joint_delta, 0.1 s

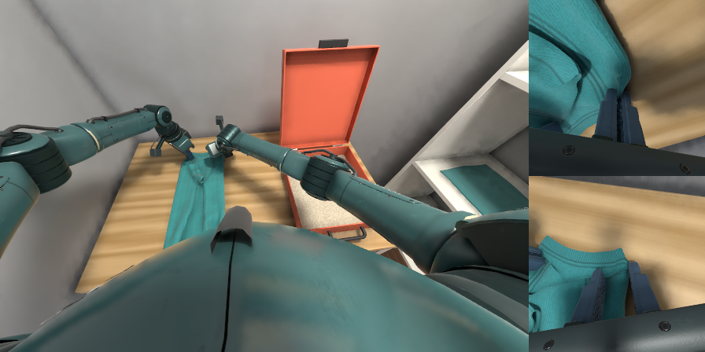R joints 57 -8 -66 43 -144 46 25, 633 107 18, 52 33 -78, 47 -88 -6, 28. L joints 78 25 -101 48 97 -61 -23, 625 221 18, 13 -12 -98, 71 71 1, 3. Torso joints 414. Base. Camera 102 -10 533, 60 -8 -80, -13 -99 0

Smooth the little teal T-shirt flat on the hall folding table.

R501495499492500499499501 L498498500496501501498497 B500500500
